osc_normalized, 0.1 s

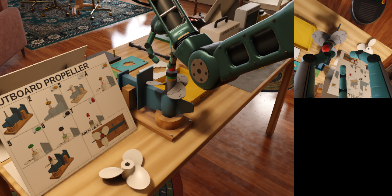R 475 -318 302, 0 0 -100, 32 95 0, 44, tips 0 -32 151, 26 15 151, -26 15 151. Base. Camera 215 416 674, 34 -76 -55, -91 -41 0

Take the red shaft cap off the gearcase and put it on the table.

[0.018, 0.005, -0.002, 0.000, 0.000, 0.000, 0.27, 0.000, 0.000, 0.000, 0.000, 0.000, 0.000, 0.000, 0.000, 0.000, 0.000, 0.000, 0.000]
